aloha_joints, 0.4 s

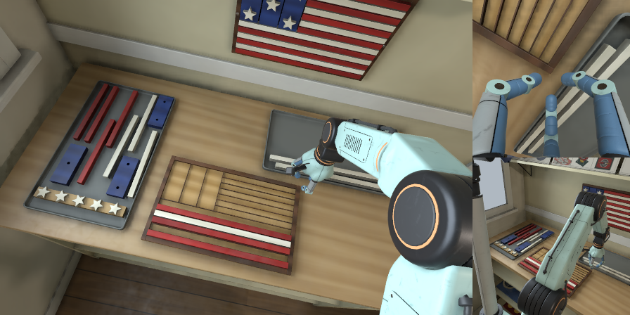R joints -1 45 89 1 43 3, 554 11 901, -2 1 -100, 100 -5 -2, 32, tips 0 -24 147, 21 12 146, -21 12 147. Torso joints 320. Base. Camera 194 257 1647, 47 -3 -88, 13 -99 10
[-0.014, 0.785, 1.553, 0.015, 0.757, 0.050, 0.23, 0.000, -0.024, 0.147, 0.021, 0.012, 0.146, -0.021, 0.012, 0.147, 0.320, 0.000, 0.000, 0.000]

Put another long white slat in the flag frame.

[0.079, 0.913, 1.287, 0.002, 0.876, -0.041, 0.23, 0.000, -0.024, 0.147, 0.021, 0.012, 0.147, -0.021, 0.012, 0.146, 0.320, 0.000, 0.000, 0.000]
